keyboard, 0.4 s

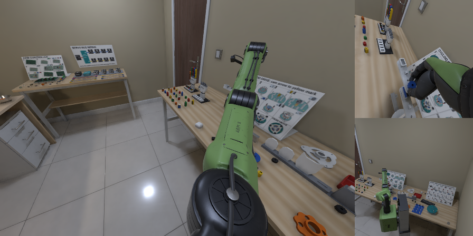R 356 260 677, -4 100 -7, 39 8 92, 17, tips 15 29 124, 24 61 125, 6 61 125, -10 42 57. Base. Head -60 35. Camera 500, 0 58 82, 100 0 0

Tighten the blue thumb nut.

> i1 e24 l3 x15 ring 0 2 -1
